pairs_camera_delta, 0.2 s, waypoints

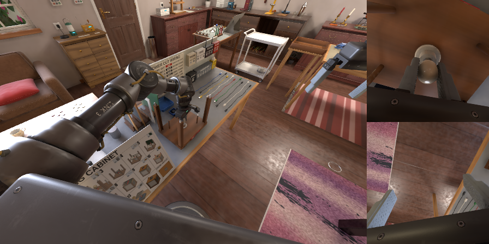R 450 -94 368, 0 64 77, -98 -16 13, 110. L 1 -6 810, 0 64 77, -55 64 -54, 28. Base. Head 12 50. Camera 1454, 0 -64 -77

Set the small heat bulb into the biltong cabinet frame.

R: position x=+0 y=+0 z=+0 | L: position x=+0 y=+0 z=+0 rotation rx=+0.0 ry=-15.1 rz=-18.0 grip=+15 | base forward=+0 left=+0 turn_left=+0.0
